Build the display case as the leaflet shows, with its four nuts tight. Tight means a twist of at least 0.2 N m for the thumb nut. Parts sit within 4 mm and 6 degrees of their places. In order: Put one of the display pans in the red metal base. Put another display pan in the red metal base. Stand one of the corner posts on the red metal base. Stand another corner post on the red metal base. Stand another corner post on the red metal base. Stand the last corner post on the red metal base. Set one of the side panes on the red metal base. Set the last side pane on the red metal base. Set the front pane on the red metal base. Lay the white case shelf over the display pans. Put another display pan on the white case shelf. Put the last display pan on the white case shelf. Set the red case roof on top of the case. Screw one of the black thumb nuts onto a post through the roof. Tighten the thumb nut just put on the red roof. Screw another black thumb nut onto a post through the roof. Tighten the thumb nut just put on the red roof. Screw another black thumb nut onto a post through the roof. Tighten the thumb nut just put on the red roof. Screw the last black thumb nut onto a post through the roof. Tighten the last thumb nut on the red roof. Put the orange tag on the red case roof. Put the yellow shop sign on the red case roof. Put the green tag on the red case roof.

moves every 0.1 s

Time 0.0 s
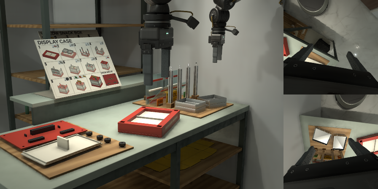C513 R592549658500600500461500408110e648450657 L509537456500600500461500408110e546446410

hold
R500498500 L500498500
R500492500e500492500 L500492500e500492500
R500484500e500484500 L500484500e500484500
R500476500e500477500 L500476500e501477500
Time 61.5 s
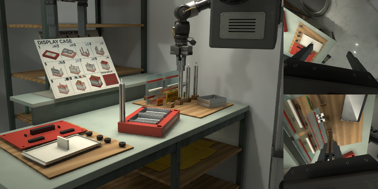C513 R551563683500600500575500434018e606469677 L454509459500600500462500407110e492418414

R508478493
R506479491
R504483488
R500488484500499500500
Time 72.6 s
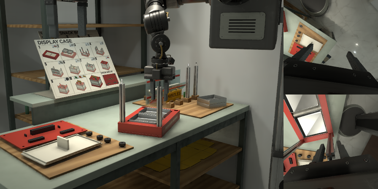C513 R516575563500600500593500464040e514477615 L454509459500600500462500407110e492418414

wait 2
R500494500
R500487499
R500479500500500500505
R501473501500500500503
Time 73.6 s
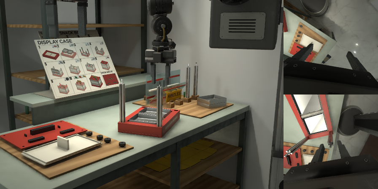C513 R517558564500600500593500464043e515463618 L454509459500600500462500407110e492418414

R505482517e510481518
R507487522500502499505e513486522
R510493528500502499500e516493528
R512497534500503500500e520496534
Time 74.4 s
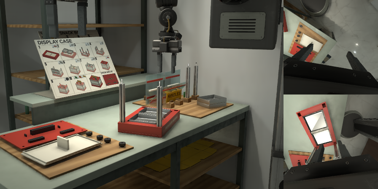C513 R525552589500600500591500458045e532456643 L454509459500600500462500407110e492418414

R517502548500504500500
R518502547500503500500
R517500545501503500500
R516499546501504500500
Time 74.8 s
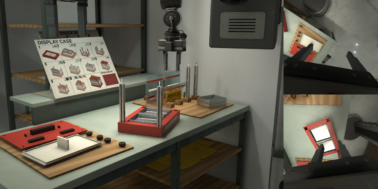C513 R532553608500600500589500454045e550458660 L454509459500600500462500407110e492418414

R514499547500504499500
R513500548500504500500e553501525
R514500548500503500500
R515500547501503500500
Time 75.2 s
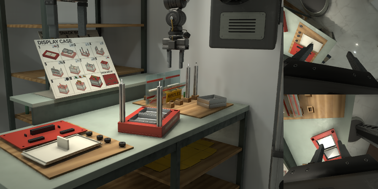C513 R537553624500600500587500450045e572459671 L454509459500600500462500407110e492418414

R517500547501504500500
R517501545501504500500
R511500530
R504500513
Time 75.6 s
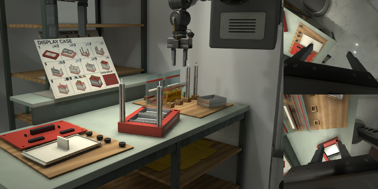C513 R544553643500600500584500446045e590462675 L454509459500600500462500407110e492418414

hold
R499500499
hold
hold
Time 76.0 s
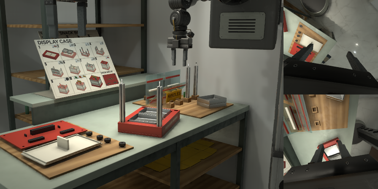C513 R544553644500600500584500446045e590462675 L454509459500600500462500407110e492418414

R506500519500501500500
R511500537500503500500
R516499547499504500500e539505503
R517499546500504500500
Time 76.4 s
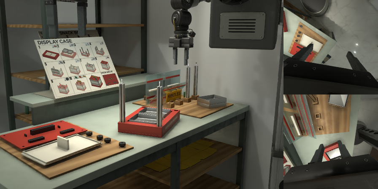C513 R547553655500600500582500443045e600464676 L454509459500600500462500407110e492418414

R517498545500503500500
R518499545501503500500
R517499545501503500500
R517499546501504500500
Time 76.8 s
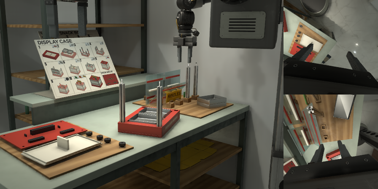C513 R554552673500600500580500440045e612466676 L454509459500600500462500407110e492418414

R516499544500504500500
R514500540500503500500
R512501535501502500500
R510502531501502500500
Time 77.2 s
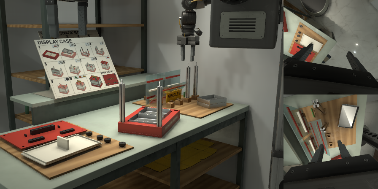C513 R560552689500600499577500436045e616468676 L454509459500600500462500407110e492418414

R508504524501502500500
R507508519501502500500
R505515514
R503520511
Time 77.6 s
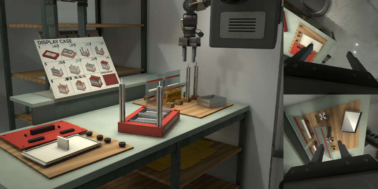C513 R563555697500600500576500435045e616469676 L454509459500600500462500407110e492418414

R501523506e493502500
R500524503
R499523501
R500524500
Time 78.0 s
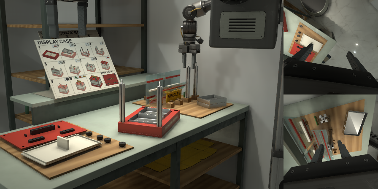C513 R563565699500600500576500435045e613470676 L454509459500600500462500407110e492418414

R501523500
R501521500
R500516500
R500511500e498508500
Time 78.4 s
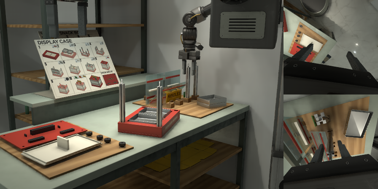C513 R563573699500600500576500435045e611473676 L454509459500600500462500407110e492418414

R500505500
hold
hold
hold
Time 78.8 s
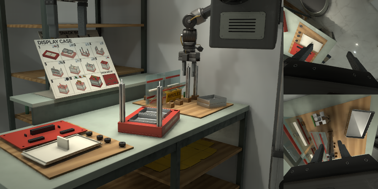C513 R563574699500600500576500435045e611474676 L454509459500600500462500407110e492418414

R499500499
hold
R498501498
R498501498
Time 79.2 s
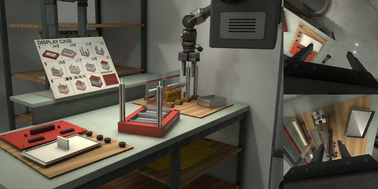C513 R563575699500600500576500435045e611474676 L454509459500600500462500407110e492418414

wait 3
R500500500500500500460
R500500500500500500460
R500500500500500500460
hold
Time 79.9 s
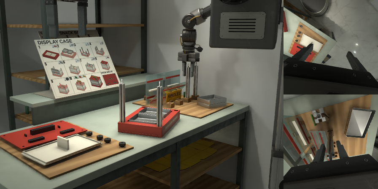C513 R562575699500600500576500435030e610474676 L454509459500600500462500407110e492418414

R500499500500500500470
hold
hold
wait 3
R500495500
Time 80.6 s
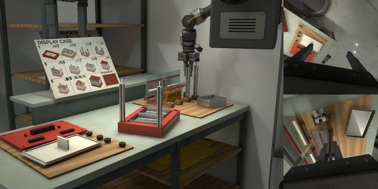C513 R562575699500600500576500435018e610474676 L454509459500600500462500407110e492418414

R500491500
R500486499
R500485498
R500484499
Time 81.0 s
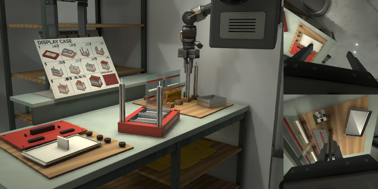C513 R562570698500600500576500435018e612473676 L454509459500600500462500407110e492418414

R502484499
R504483498
R505481497
R506479495
